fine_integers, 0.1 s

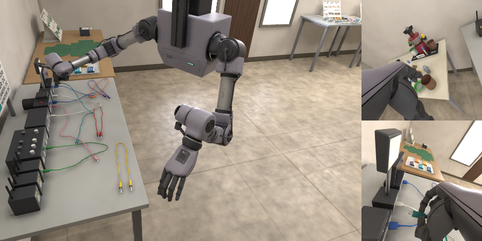R 306 -735 168, 15 -16 -98, -80 -60 -2, 1, tips 16 34 108, 22 54 109, 5 45 63, -12 44 55, -28 40 51. L 522 321 262, 0 0 -100, -100 0 0, 96, tips 15 12 123, 26 -106 124, 5 -106 125, -16 -106 122, -40 -102 103. Base. Camera 976 642 897, -68 -46 -57, -60 80 6
30555,-73528,16752,27219,-13735,3129,71,1576,3419,10787,2154,5447,10920,500,4534,6264,-1187,4373,5508,-2780,4041,5051,52167,32149,26208,22217,-22210,1,9600,1515,1203,12308,2593,-10552,12440,500,-10631,12527,-1612,-10634,12169,-3974,-10210,10314,0,0,0

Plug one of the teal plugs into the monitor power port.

30555,-73526,16758,27221,-13734,3128,0,1838,4267,10373,2152,4719,10500,500,4535,6211,-1176,4377,5500,-2749,4006,5074,52167,32147,26210,22220,-22204,-3,9600,1500,1198,12309,2592,-10543,12443,500,-10620,12530,-1612,-10633,12168,-3973,-10203,10318,-403,-860,-45
